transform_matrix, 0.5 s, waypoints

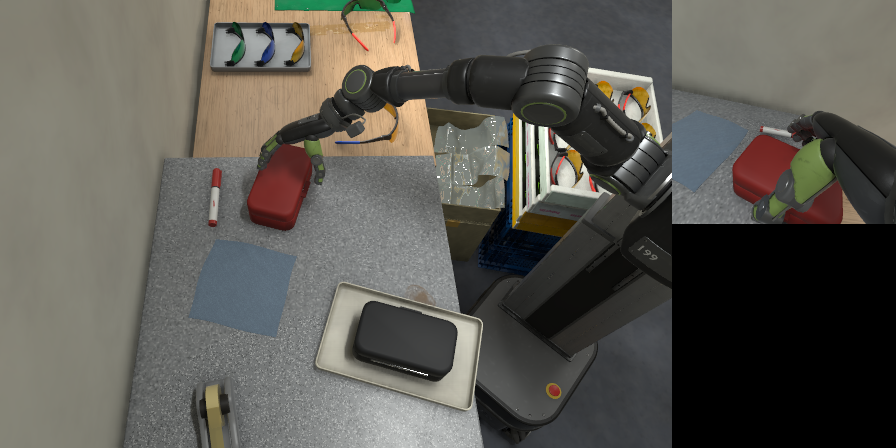R 419 -613 113, 45 22 -87, 49 -87 4, 83, tips 16 -6 111, 25 106 106, 7 106 112, -11 106 108, -31 105 86. Camera 801 -200 916, -39 -30 -87, -67 74 5
matrix: 0.746 0.492 0.450 0.419 0.442 -0.870 0.219 -0.613 0.499 0.036 -0.866 0.113; gripper: 0.083; thumb: 0.016 -0.006 0.111; index: 0.025 0.106 0.106; middle: 0.007 0.106 0.112; ring: -0.011 0.106 0.108; little: -0.031 0.105 0.086

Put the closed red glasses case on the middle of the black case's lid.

matrix: 0.746 0.489 0.452 0.434 0.441 -0.871 0.216 -0.642 0.500 0.038 -0.865 0.108; thumb: 0.016 -0.018 0.107; index: 0.025 0.115 0.100; middle: 0.007 0.117 0.105; ring: -0.011 0.117 0.101; little: -0.033 0.111 0.080
